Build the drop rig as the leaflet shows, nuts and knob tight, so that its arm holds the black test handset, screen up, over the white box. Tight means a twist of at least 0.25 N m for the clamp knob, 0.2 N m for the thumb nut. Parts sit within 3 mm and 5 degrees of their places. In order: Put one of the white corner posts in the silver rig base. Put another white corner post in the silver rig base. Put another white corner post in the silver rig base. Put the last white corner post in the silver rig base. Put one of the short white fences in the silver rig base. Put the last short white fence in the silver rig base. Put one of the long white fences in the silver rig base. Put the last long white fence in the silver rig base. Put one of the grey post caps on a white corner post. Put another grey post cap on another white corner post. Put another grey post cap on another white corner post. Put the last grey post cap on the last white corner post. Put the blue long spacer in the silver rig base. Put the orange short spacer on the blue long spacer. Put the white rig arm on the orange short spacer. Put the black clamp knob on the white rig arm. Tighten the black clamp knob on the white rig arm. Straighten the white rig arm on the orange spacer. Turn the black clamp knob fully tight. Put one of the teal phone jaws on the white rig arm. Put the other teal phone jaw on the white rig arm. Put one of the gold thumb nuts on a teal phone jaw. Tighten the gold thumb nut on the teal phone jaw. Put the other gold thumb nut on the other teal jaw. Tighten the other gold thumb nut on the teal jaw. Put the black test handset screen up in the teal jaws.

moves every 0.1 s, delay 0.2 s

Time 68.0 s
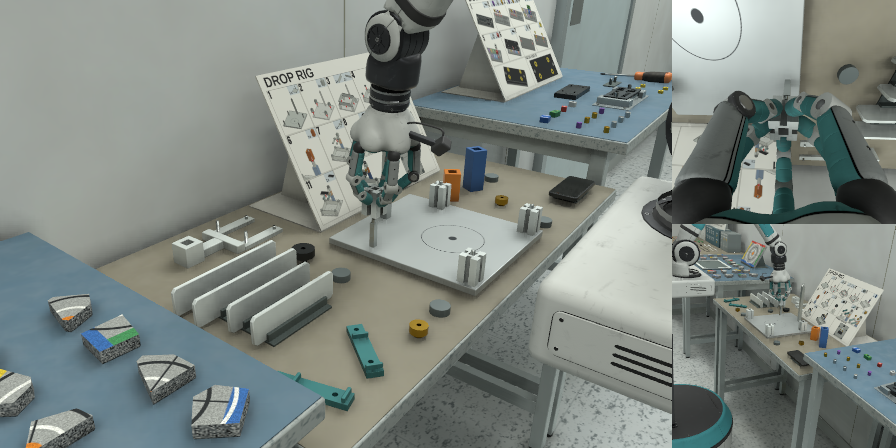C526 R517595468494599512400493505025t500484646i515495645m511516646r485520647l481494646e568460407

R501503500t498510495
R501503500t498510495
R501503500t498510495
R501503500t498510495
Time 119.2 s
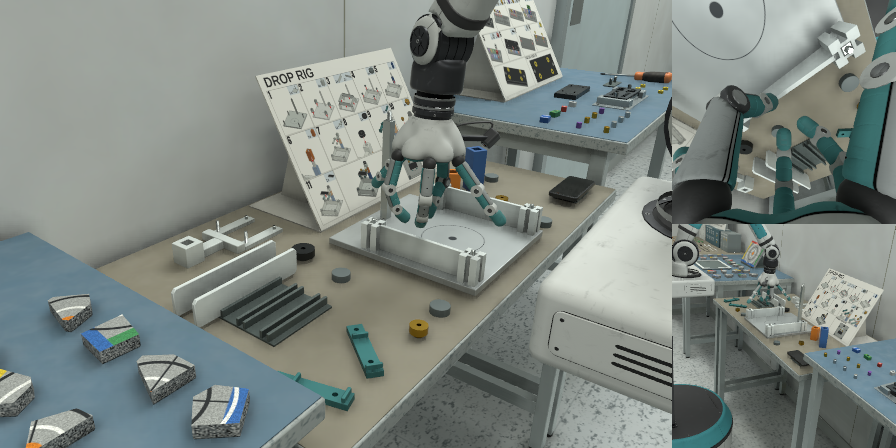C526 R531595454493600494434491426031t500476647i612463630m514519647r486519647l387464629e575457405

R483497487501518498500
R484497486501518498500
R485497486501517498500
R485497487501517498500
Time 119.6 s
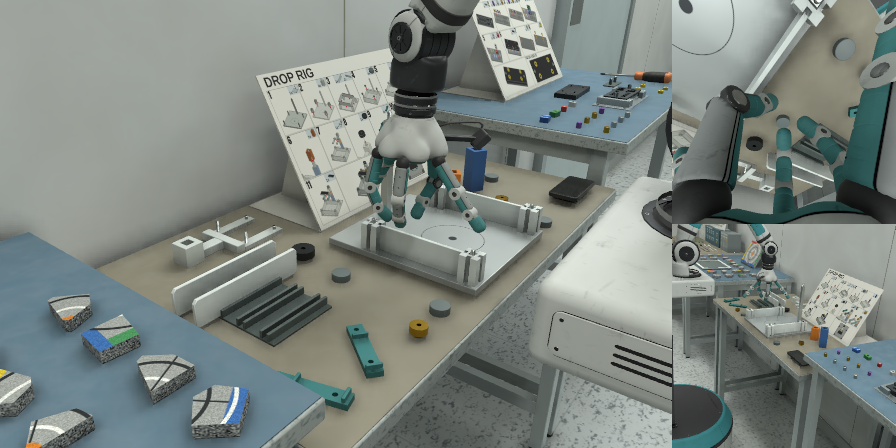C526 R524594449496600497417495445031t500476647i612463630m514519647r486519647l387464629e574456401

R484496488501518498500
R483497488501518498500
R482498489501517499500
R478499491500517500500
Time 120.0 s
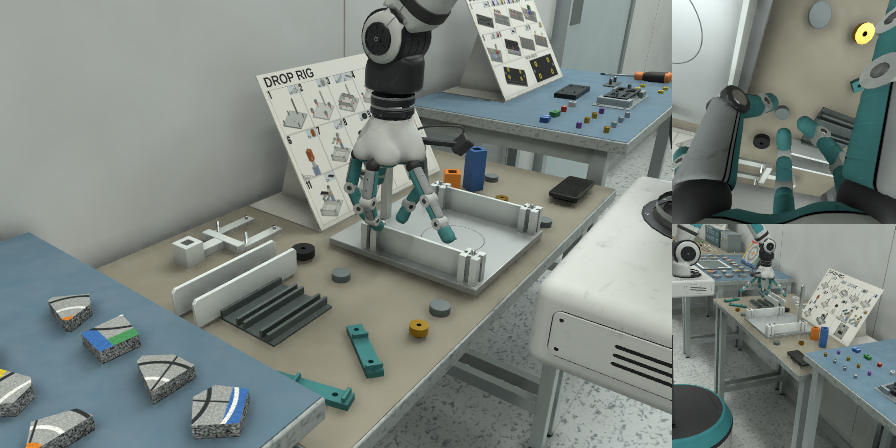C526 R517593443499600500405499469031t500476647i612463630m514519647r486519647l387464629e572456398

R475499493500518501500
R472500493500518501500
R471500493500518501500
R470501493500518501500
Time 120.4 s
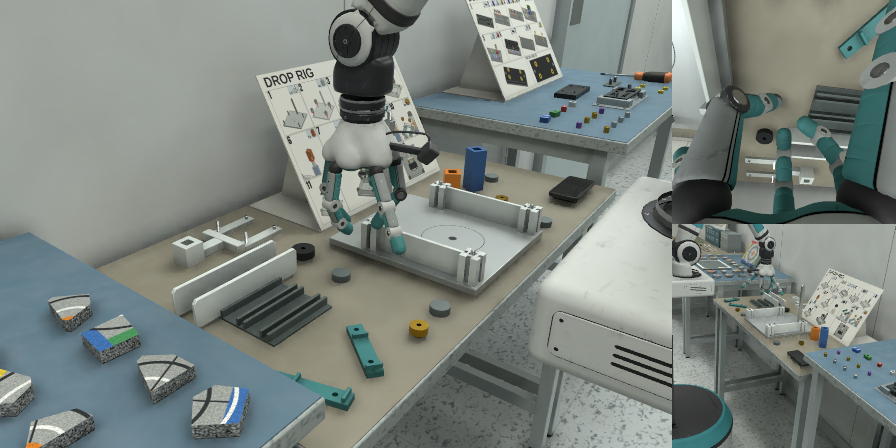C526 R507593439499600501400499495031t500476647i612463630m514519647r486519647l387464629e567457398

R470502494500517502500
R470502494500517502500
R471501493500518502500
R471500494500518502500
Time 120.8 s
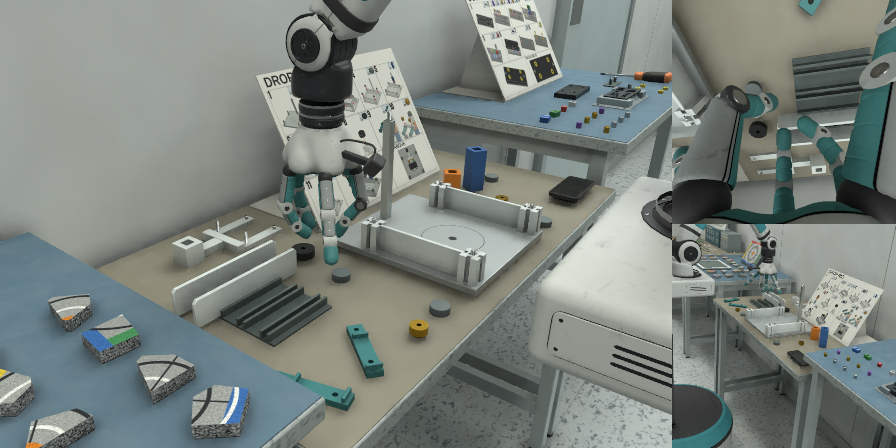C526 R491594436498600501403498525031t500476647i612463630m514519647r486519647l387464629e557461399

R470500495500517502500
R470501495500517502500
R472502494500516502500
R477503495501513501500
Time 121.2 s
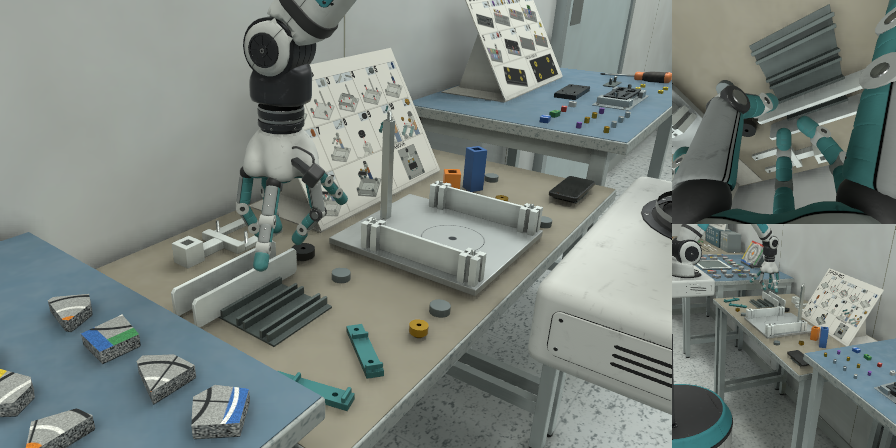C526 R479594434497600502412496547031t500476647i612463630m514519647r486519647l387464629e552464399

R483505498501509501500
R490508500500505501500
R495509501
R498509503
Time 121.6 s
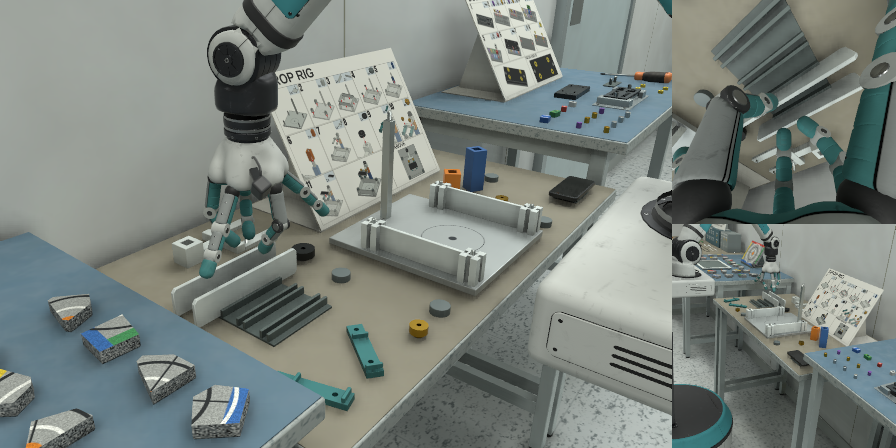C526 R469597432496600504422495562031t500476647i612463630m514519647r486519647l387464629e544469399

R499508503
R500506502
R500503502
hold
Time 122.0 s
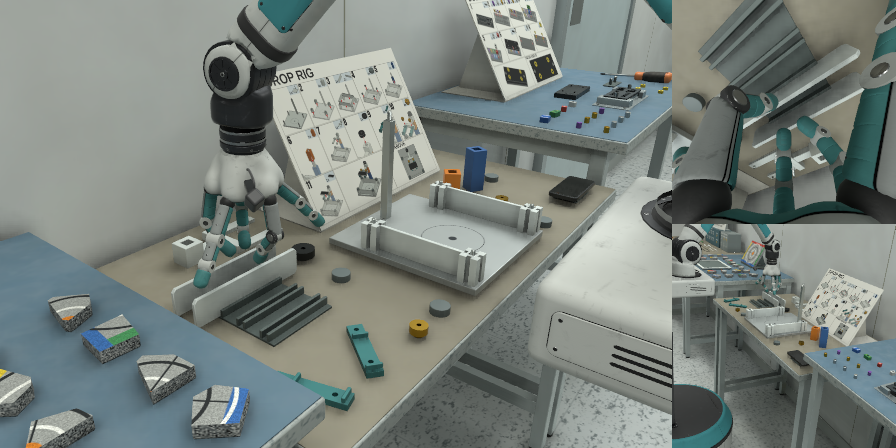C526 R468601433496600503422495562031t500476647i612463630m514519647r486519647l387464629e542471400

hold
hold
R502501500
R502505500
R501510500
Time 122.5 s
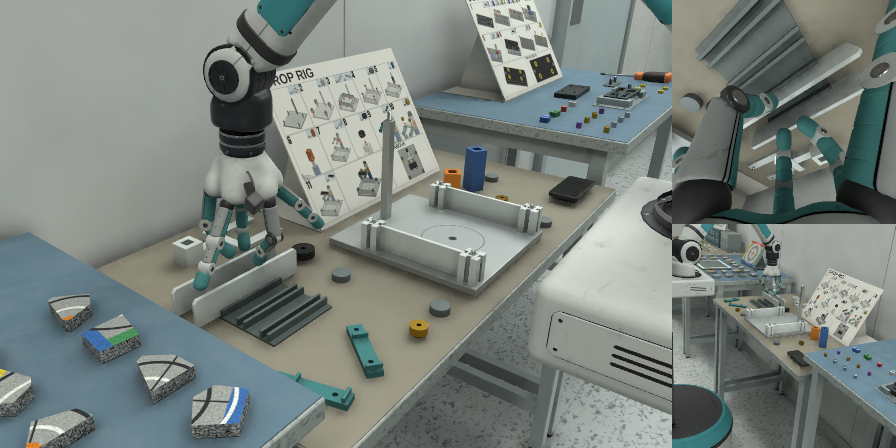C526 R468602433496600503422495562031t500476647i612463630m514519647r486519647l387464629e542472401

R500513501
R500515501
R501514500
R501511500
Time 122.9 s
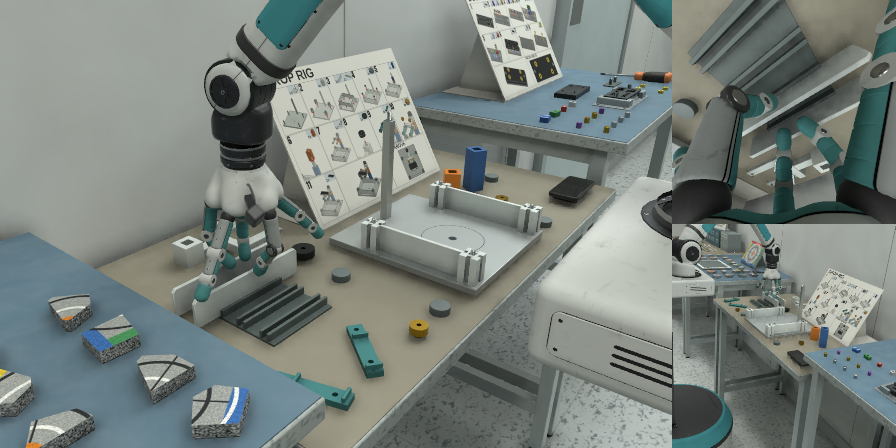C526 R468607434496600503422495562031t500476647i612463630m514519647r486519647l387464629e539475402

R501507500
hold
hold
hold
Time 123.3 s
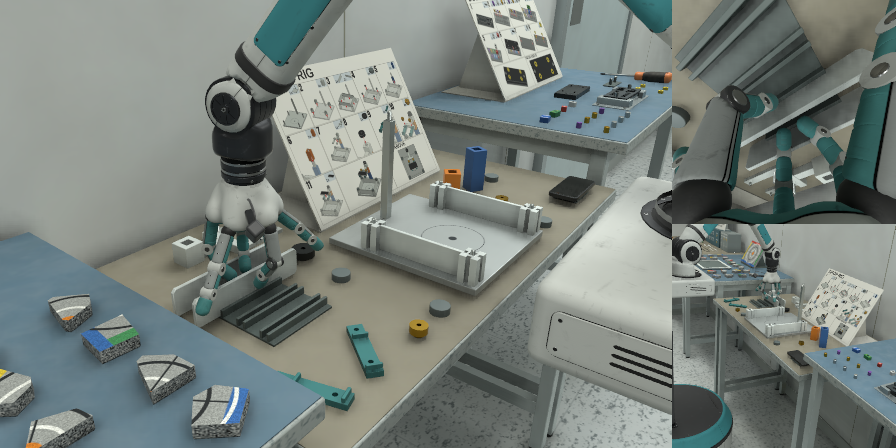C526 R468611434496600503422495562031t500476647i612463630m514519647r486519647l387464629e537477403

Rt500504500i501500499m498497500r502497500
Rt500506500m497496500r503496500
Rm497496500r503496500
Rt500506500m497496500r503496500
Rt500506500m497496500r503496500
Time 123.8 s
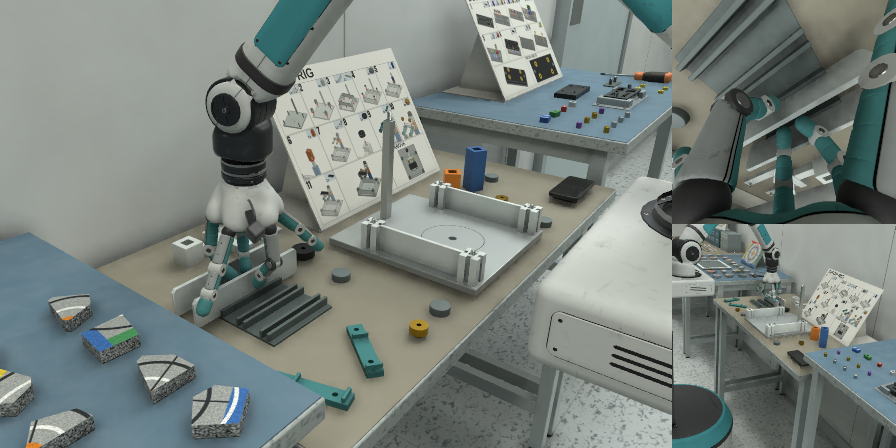C526 R468611434496600503422495562024t500481647i611464631m512516647r488517647l387464629e537477403

Rt500506500m497496500r503496500
Rt500506500m497495500r503495500
Rt500506500m497495500r504495500
Rt500506500m497495500r504495500
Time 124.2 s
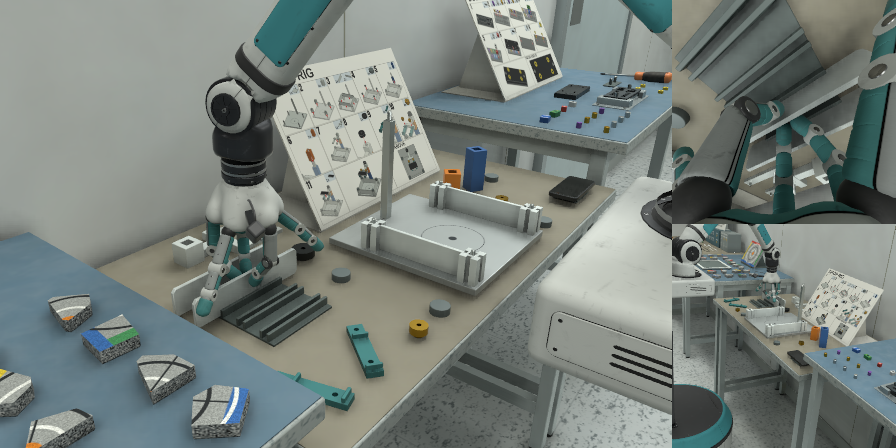C526 R468611434496600503422495562013t500487647i611464631m509512647r491512647l387464629e537477403

Rt500501499m499498499r504495499
Rt500507496m496495496r504495496l501500501
Rt500516489i499500501m491488490r509488490l505501504
Rt500525482i496501503m486482485r512483485l506502505
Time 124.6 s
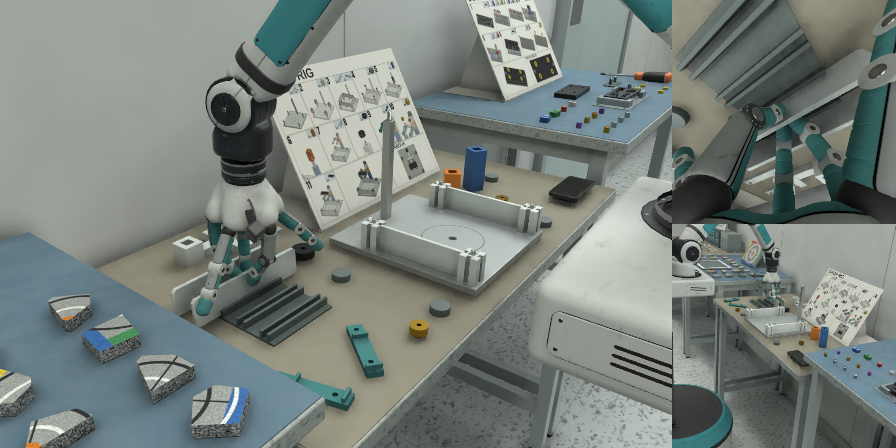C526 R468611434496600503422495562006t500490648i611464631m507509648r493509648l387464629e537477403

Rt500526480i493502505m486482484r513482484l506502505
Rt500525482i493502505l506502505
R501499501500500501500t500524482i494502505m487482485l506502505
Ri494502504l506502504
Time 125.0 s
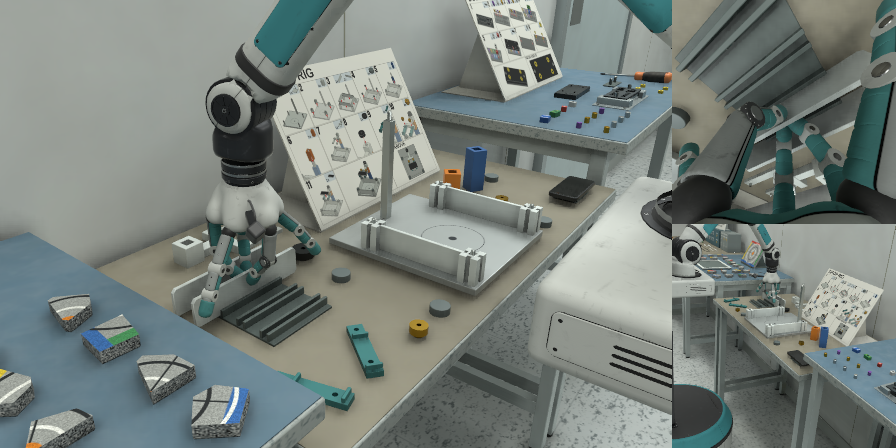C526 R468611433496600503422495562003t500492646i605466635m506508646r494508646l393466634e537477403

Ri494502504l506502504
R501497501i495502503r512482485l507502504
R501493501i494502504l507502504
R501487501i494502503l507502504
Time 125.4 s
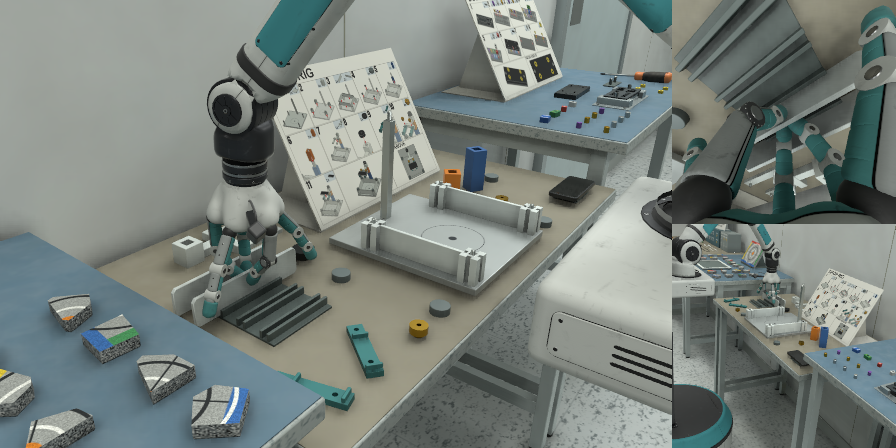C526 R468611434496600503422495562003t500492646i598468640m506508646r494508646l400468639e537477403

R501481501l507502504
R501474500
R501469499i497501501
R505466499
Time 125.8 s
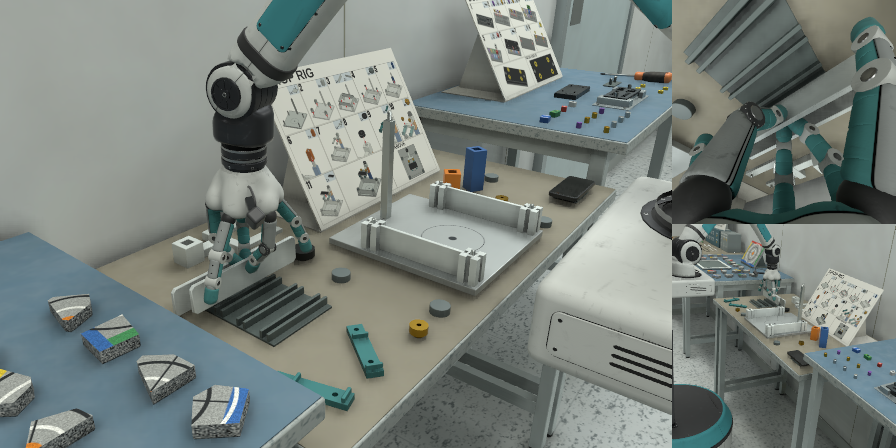C526 R468605434495600503422494562003t500492646i592470644m506508646r494508646l408470644e539474402

R511467500
R521475501
R534486500
R543494499
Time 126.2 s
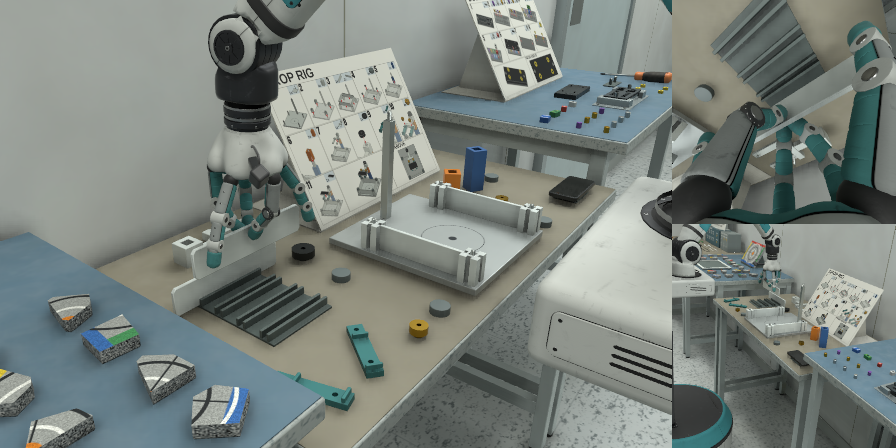C526 R472591434495600504422494562003t500492646i590471644m506508646r494508646l410471645e549466398

R549497499
R551499501
R552499502
R553500502
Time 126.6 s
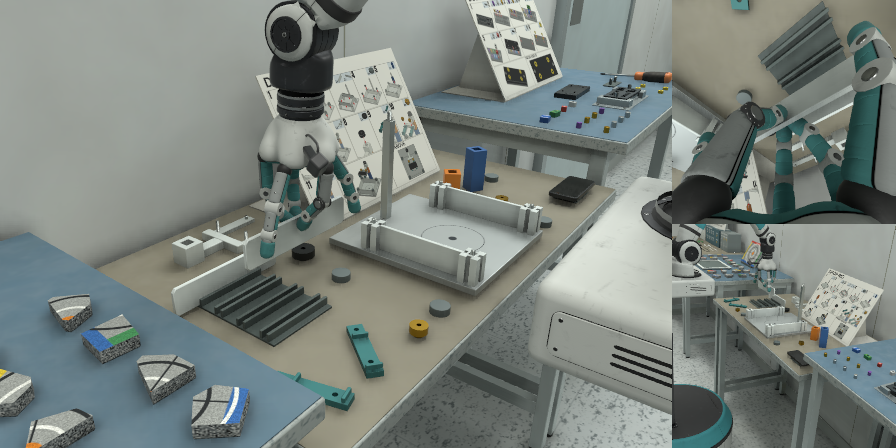C526 R490590434495600503422494562003t500492646i590471645m506508646r494508646l410471645e559460396

R553501502501500500500
R552501503
R552499503
R552499503
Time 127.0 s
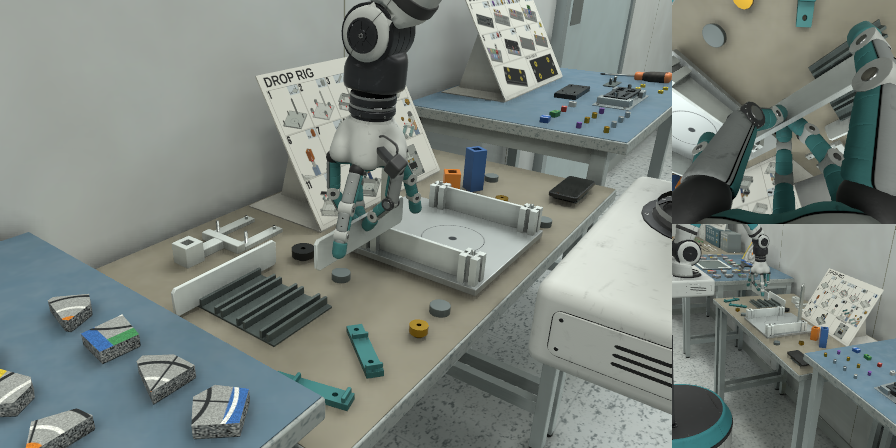C526 R512590435494600504422493562003t500492646i590471645m506508646r494508646l410471645e572455393

R551500503
R547500504m488481485
R541500504
R531500505
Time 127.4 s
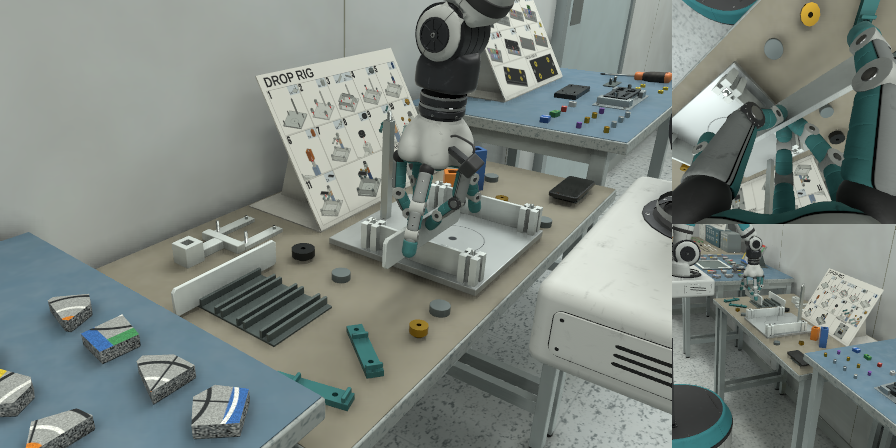C526 R534590436494600504422493562003t500492646i590471645m506508646r494508646l410471645e585452387

R521500508
R515500510
R511500510
R510499510
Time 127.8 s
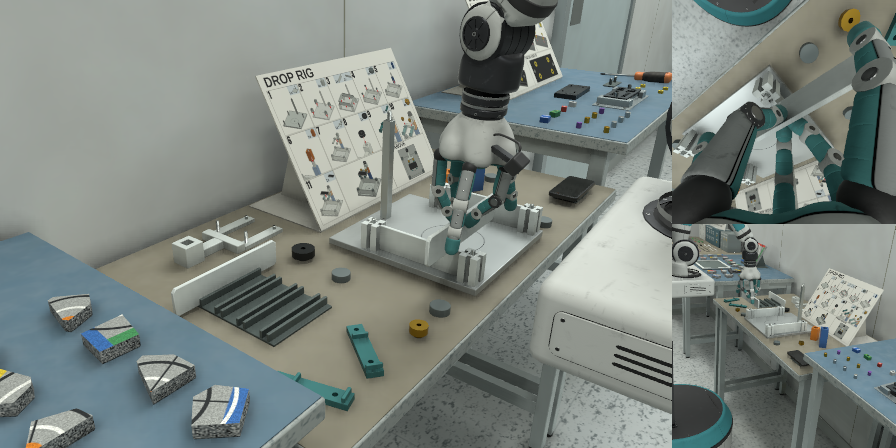C526 R546590439494600504422493562002t500492646i590471645m506508646r494508646l410471645e590451384

R509499510
R509500511
R510501511
R510500511
